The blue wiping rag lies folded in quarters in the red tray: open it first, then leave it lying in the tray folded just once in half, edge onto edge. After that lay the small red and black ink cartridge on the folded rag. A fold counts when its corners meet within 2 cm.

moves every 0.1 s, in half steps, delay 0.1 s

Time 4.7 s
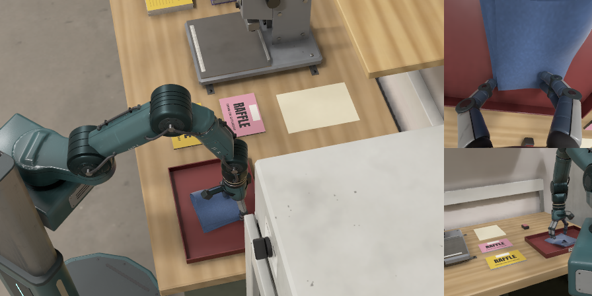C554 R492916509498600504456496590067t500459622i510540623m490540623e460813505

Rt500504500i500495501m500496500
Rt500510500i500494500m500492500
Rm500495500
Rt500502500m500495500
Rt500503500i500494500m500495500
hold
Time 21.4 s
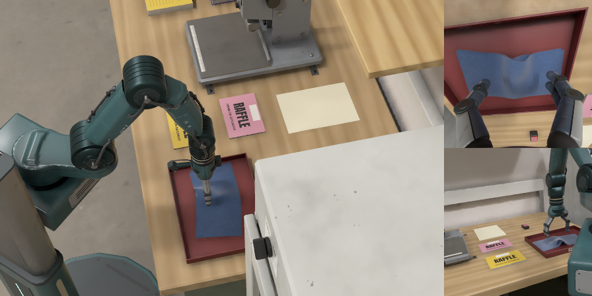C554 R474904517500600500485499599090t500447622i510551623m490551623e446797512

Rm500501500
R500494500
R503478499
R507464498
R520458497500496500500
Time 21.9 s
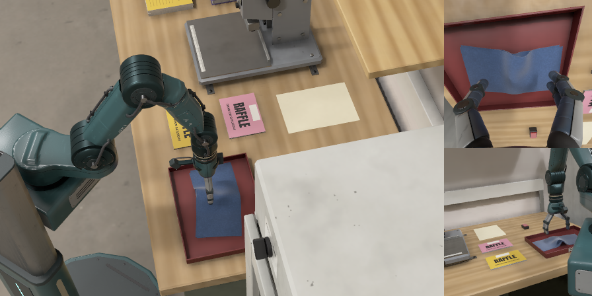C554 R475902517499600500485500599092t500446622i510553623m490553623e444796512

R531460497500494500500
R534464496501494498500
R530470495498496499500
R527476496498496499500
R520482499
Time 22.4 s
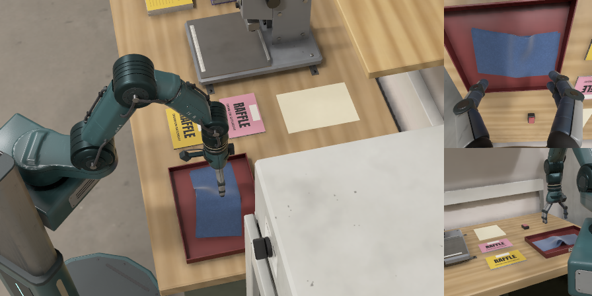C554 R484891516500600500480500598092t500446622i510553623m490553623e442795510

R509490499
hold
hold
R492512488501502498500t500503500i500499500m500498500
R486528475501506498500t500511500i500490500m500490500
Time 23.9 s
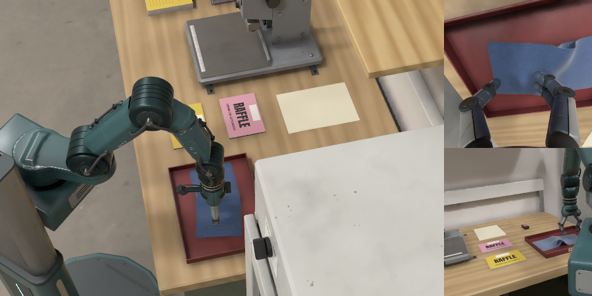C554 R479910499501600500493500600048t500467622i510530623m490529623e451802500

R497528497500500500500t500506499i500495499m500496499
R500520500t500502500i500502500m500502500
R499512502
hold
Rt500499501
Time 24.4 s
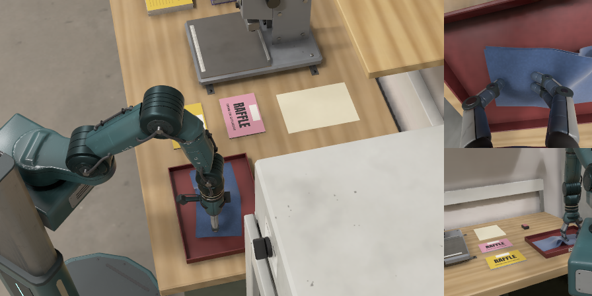C554 R479917498501600500493500600040t500472622i510526623m490527623e456807499

Rt500498501i500503501
hold
Rt500498500i500503501
Ri500503501
R498500499t500498500i500504501
R501500492500496500500t500498500
R506500485500492500500
R507502483500490500500
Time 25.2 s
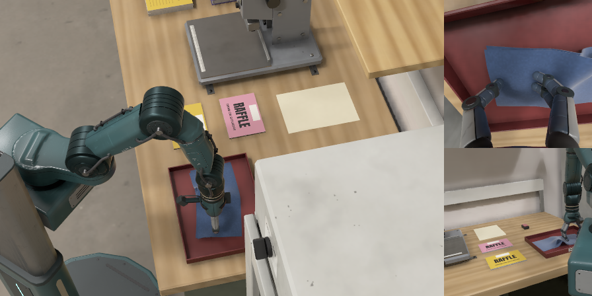C554 R479917496500600500490500599043t500471622i510530624m490527623e456808498

R507502483500490500500
R507500481500492500500i500499499
R507502481498492499500
R507502483498490499500i500498499
R506500485500490500500i500498500
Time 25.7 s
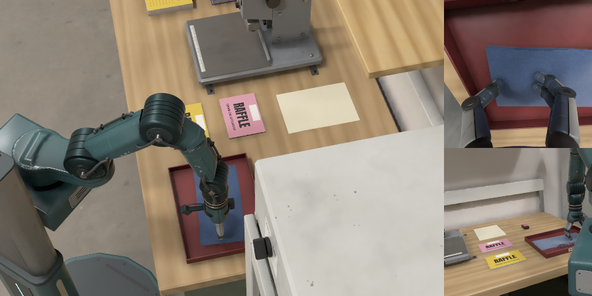C554 R482917492500600500482500598044t500471622i510530623m490527623e456808495

R504500491
Ri500498501
hold
hold
R497480501i500498500
R501458503
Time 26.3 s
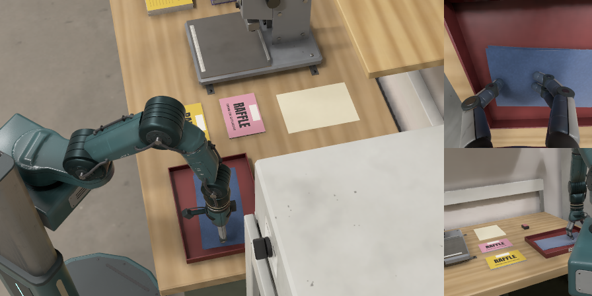C554 R482916490500600500479500598043t500470622i510528623m490527623e455808494

R515444517500500496500t500501500
R534442533501500492500i500501500
R555456551502500488500i500501500
R570472564504500484500
R578478569504500484500
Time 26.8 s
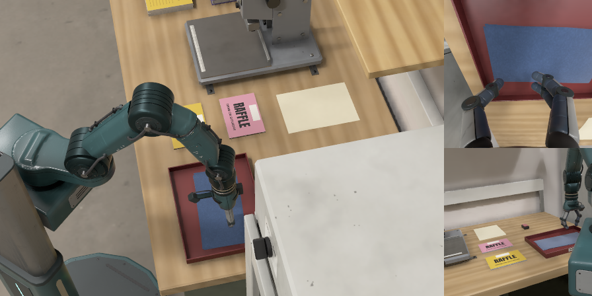C554 R490904497506600501479500598042t500471622i510528623m490527623e451802499

R578480569502500484500
R576486568503500482500
R576492570505500481500
R576498568505500481500
R576506568503500482500
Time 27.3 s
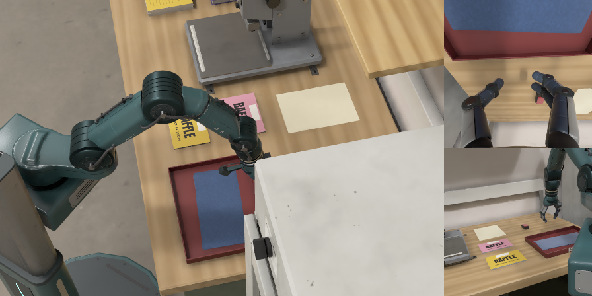C554 R512900516521598504479500598042t500471622i510528623m490527623e456807510

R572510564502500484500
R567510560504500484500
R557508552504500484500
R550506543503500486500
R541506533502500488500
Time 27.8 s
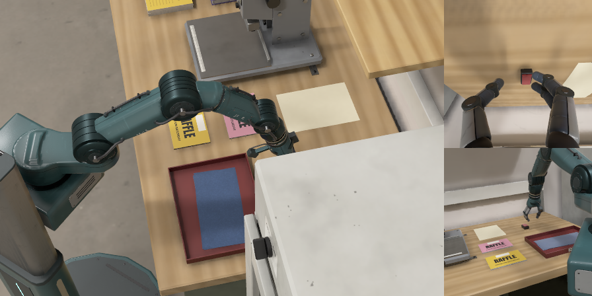C554 R533902534536593507479500598042t500471622i510528623m490527623e465821522

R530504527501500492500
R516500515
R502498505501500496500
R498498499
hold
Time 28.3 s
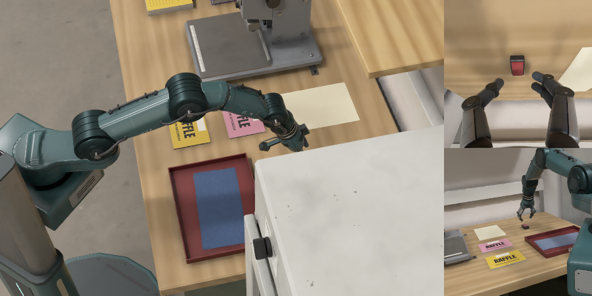C554 R539903539540591508479500598042t500471622i510528623m490527623e466825524

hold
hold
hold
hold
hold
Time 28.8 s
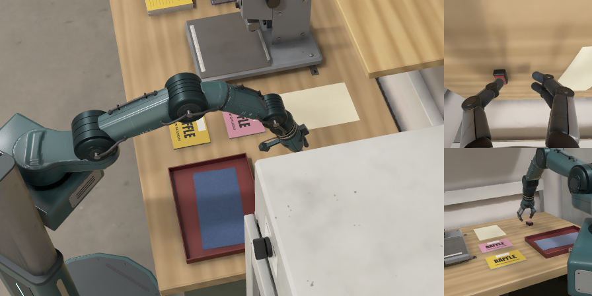C554 R539903539541591509479500598042t500471622i510528623m490527623e466825524

hold
R509500488500502494500t500495500i500505500m500506500
R524504477503502486500
R535508466504502480500
R540510462505504476500
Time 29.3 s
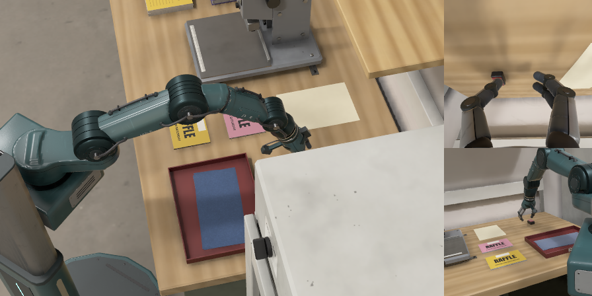C554 R542904537545589509480500598049t500468622i510531623m490531623e467826522

R542510463506504474500
R541514467505504476500
R537522478502502484500
R531532491501502492500
R526534499
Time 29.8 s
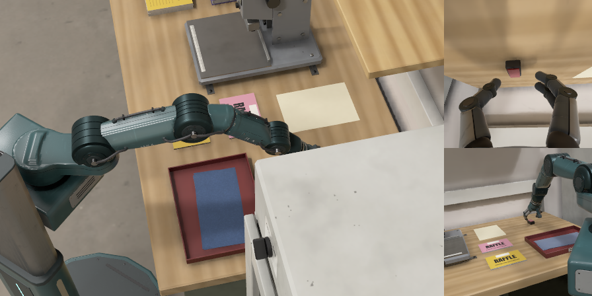C554 R554908528562578510483500599052t500466622i510533623m490533623e469836516

R520530504501500498500
R514522501
R508514501
R500506500
hold
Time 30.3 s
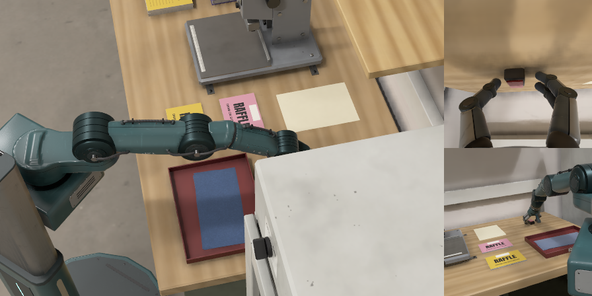C554 R560916528563577511483500599052t500466622i510533623m490533623e469855517

hold
hold
hold
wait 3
R498498495t500505500i500495500m500495500
R497500492
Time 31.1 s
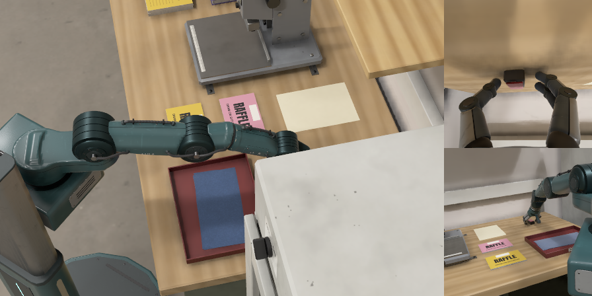C554 R560916528563577511484500599051t500467622i510532623m490532623e469856517

Rt500505500i500495500
R496500499t500505500i500495500m500495500
Rt500505500i500495500m500495500
Rt500505500i500495500
Rt500505500i500495500m500495500
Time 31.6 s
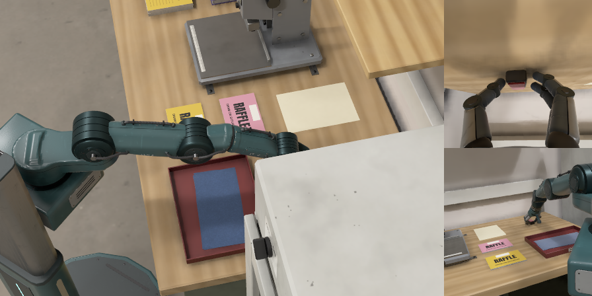C554 R560917528563577511484500599039t500474622i510528623m490526623e469857517

Rt500505500i500495500m500496500
Rt500505500i500495500m500496500
Rt500505500i500495500m500496500
Rt500505500i500495500m500496500
Rt500500499i500494500m500501500
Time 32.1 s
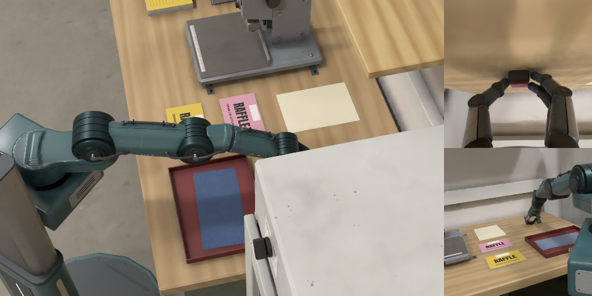C554 R560917527563577511484499599029t500480622i510525623m490521623e469857517

Rt500499500
Ri500494500
R497498497
R491484495i500494500
R482468495t500503499i500498499m500499500
R464454493498504499500t500507497i500497498m500496499
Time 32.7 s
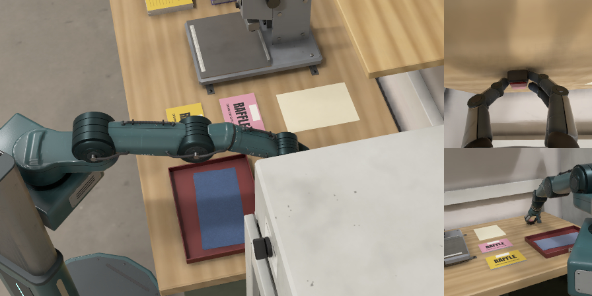C554 R560916527563577511484500599029t500479623i510521624m490522623e470852516

R448450490498508499500t500507498e486390492
R442462490500512500500i500496498m500496499e483408506
R445478487502516501500t500505499i500493499
R446488494499518502500t500506498i500492498m500497499
R448490495499518502500t500507498i500491498m500497499
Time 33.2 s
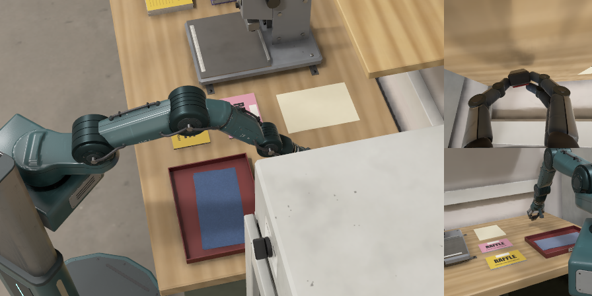C554 R547905524565576504494500600024t500482622i510522623m490518622e466823520

R443490493499520502500t500508497i500490497m500497499
R439490485499522502500
R435490485499522502500t500508497i500489497m500497500
R433490485499522502500t500508498m500498500
R429492483499524502500e412526539
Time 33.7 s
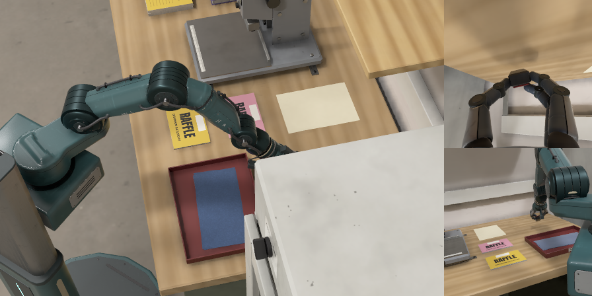C554 R532902522564577493512499599021t500483621i510522623m490514621e451820532

R427492483499526502500
R420494480497528501500
R406500476497530501500t500509497i500488497m500499500e402526515
R397504473499534502500
R395508472499536502500
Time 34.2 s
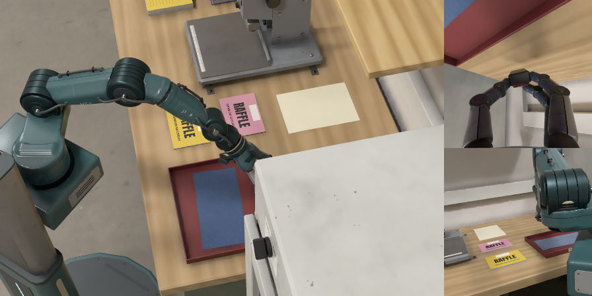C554 R512901518561577479533500594020t500483622i510522623m490513621e430826537

R397508473498534499500
R402508475498534499500e429496490
R412516477499530502500e454486491
R434528481499524502500e476492495
R456540487497518501500e493506502
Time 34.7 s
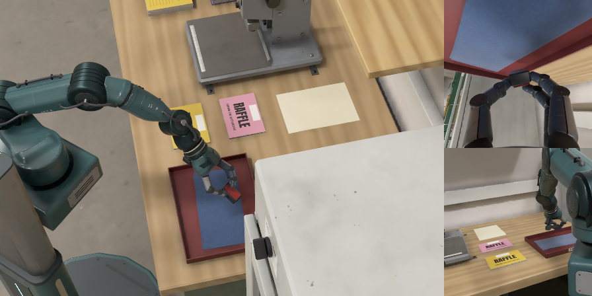C554 R483904511551577462560499580020t500484622i510522623m490513621e408826534

R477546493t500505499i500489498m500502501e504522501
R493544497t500502499i500491498m500504501e508526501
R499534497
R501524498t500505499m500502501
Rt500507498m500500501
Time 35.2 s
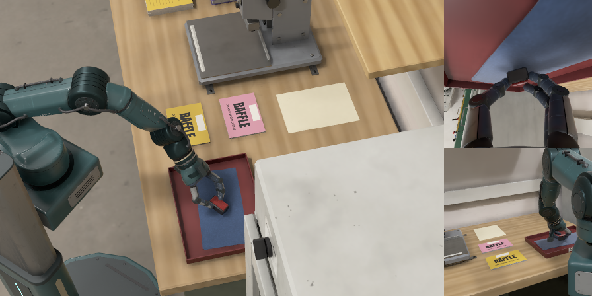C554 R478914510549576458565500576022t500481622i510521624m490515621e409831535

Rt500509498i500492498m500500501
R501508498501500503500t500510497i500491498m500499501
Rt500510496i500490497m500498500
Rt500511496
R503500499500500500500
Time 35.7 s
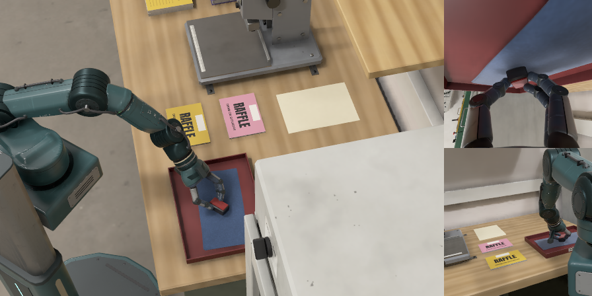C554 R478914510549576458565500576021t500482622i510521624m490515621e410831535

hold
Rm500497500
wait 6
Rt500506498i500493498m500498499
Rt500501500i500499500m500499500
Rt500499500i500501500m500501500
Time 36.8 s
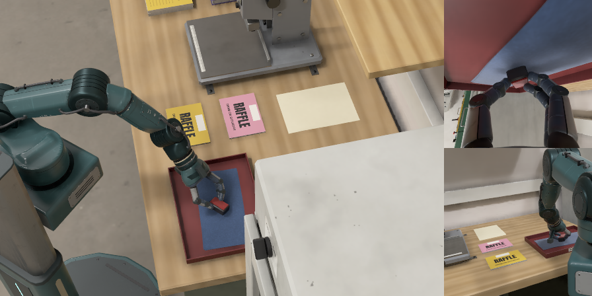C554 R479914510550576458565499576022t500482622i510521624m490515621e409831535

Rt500498500i500503500m500503500
Rt500497500i500504500m500505501
R503500499t500493500i500506500m500508501
Rt500487500i500510500m500517502
Ri500507499m500519501
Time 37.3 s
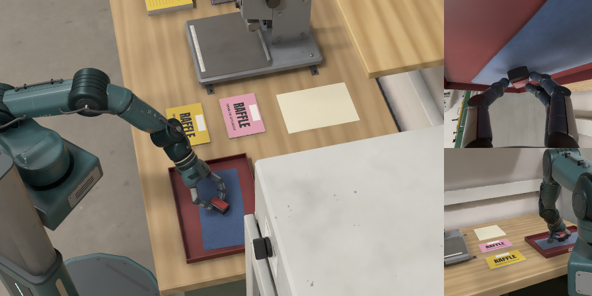C554 R479914510549576458565500576030t500478622i510525624m490518622e409831535

Rm500511501
Rm500503500
Rt500499500
Rm500498500
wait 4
R497498501
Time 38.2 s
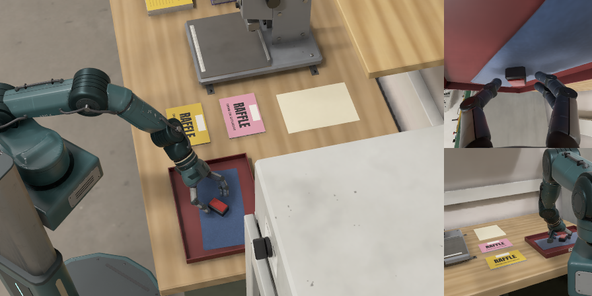C554 R479914510549576458565500576051t500467622i510532623m490532623e409831535

R492490503499500502500
R486478508e496464509
R482462512e493450512
R481444516e488438515
R481428516e488424519
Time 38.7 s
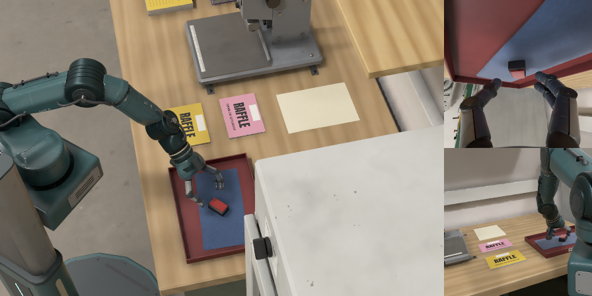C554 R475905513549576458565500576051t500467622i510532623m490532623e407821537

R484420513e486416520
R491422507
R495428502
R497436501
R497444501
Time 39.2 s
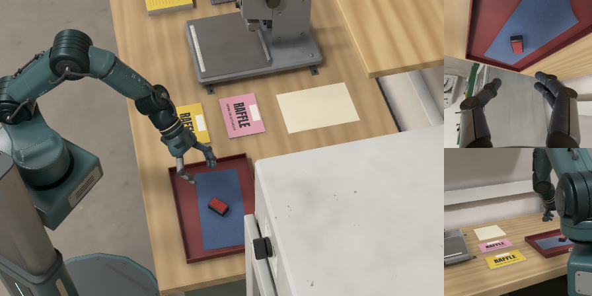C554 R472885516549576458565500576051t500467622i510532623m490532623e402803541

R497454501
R500466500
R501484498502500501500
hold
hold
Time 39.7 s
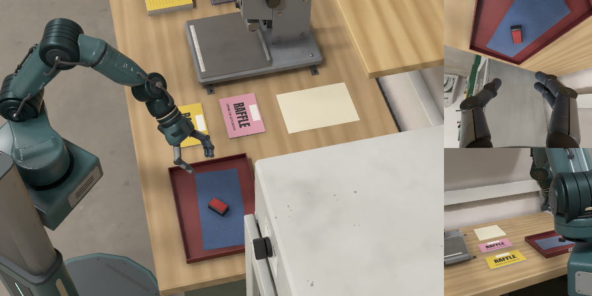C554 R471877517549577459565500576051t500467622i510532623m490532623e399798542

hold
hold
R503500497
R506502496
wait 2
R501500496
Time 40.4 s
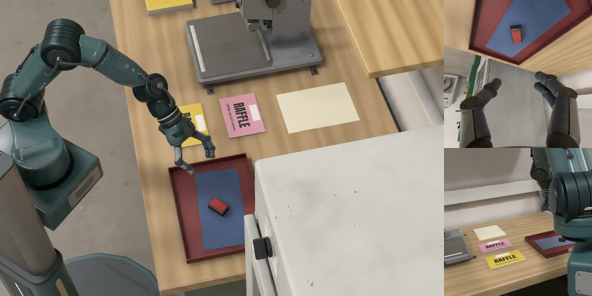C554 R472878516549577459565500576051t500467622i510532623m490532623e399798542

hold
hold
hold
hold
hold
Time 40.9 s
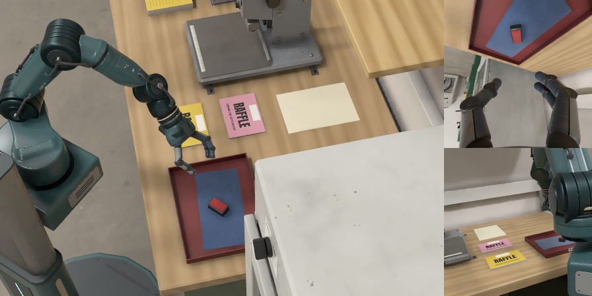C554 R472878516549577459565500576051t500467622i510532623m490532623e400798542

hold
hold
hold
hold
hold
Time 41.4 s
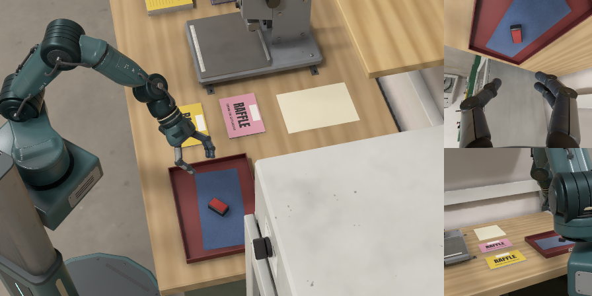C554 R472878516549577459565500576051t500467622i510532623m490532623e400798542

done
